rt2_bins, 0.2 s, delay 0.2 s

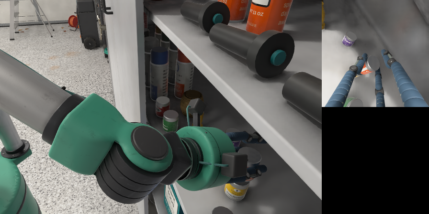R 699 345 136, 47 78 -42, 22 36 91, 53. Camera 680 -43 491, -38 72 -58, 88 48 2

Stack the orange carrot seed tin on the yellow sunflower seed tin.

0 128 129 125 128 128 128 226
